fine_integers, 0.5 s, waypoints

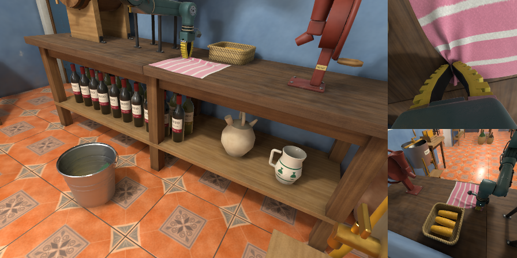R -20 293 705, 1 1 -100, 48 -88 0, 1. Base. Camera 1064 -292 980, -73 45 -51, 49 87 7
-1963,29343,70544,-30383,-7824,-124,71,0,0,0

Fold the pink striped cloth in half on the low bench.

-1202,27830,73048,-30198,-7779,95,92,5,3,0
